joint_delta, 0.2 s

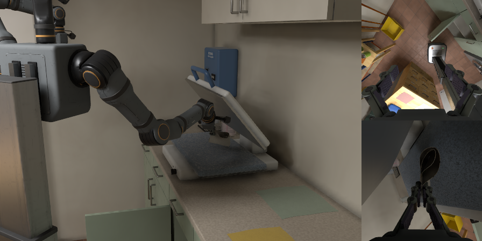R joints 29 16 71 30 -55 -111, 725 -298 202, 73 16 -67, -65 -14 -74, 3. L joints 4 144 112 143 -76 13, 403 338 519, 0 0 -100, 0 -100 0, 106. Torso joints 936. Camera -775 -1001 685, 84 49 -25, 50 -86 -1

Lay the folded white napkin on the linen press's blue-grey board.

R505493485497509492497 L501499501500499501500
